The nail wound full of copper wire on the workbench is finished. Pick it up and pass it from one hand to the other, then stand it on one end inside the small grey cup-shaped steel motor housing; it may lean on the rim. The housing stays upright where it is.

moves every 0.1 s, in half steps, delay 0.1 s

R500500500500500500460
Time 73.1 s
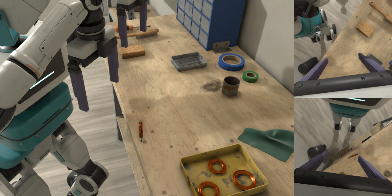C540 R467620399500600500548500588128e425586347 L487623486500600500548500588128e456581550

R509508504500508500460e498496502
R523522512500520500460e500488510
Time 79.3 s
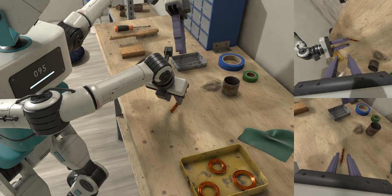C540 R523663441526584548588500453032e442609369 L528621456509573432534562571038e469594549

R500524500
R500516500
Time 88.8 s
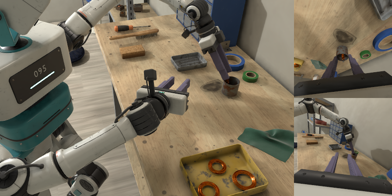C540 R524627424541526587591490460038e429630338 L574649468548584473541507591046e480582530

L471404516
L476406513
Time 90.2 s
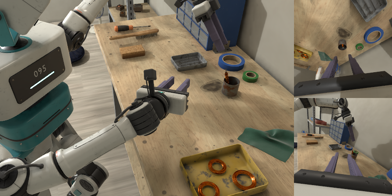C540 R524627424541525587591490460038e429630338 L567625471547584473541507591046e474577532

hold
hold
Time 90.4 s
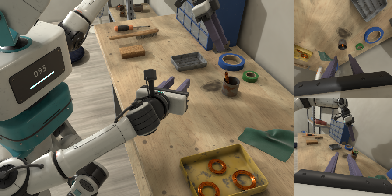C540 R524627424541526587591490460038e429630338 L567625471547584473541507591046e474577532

done
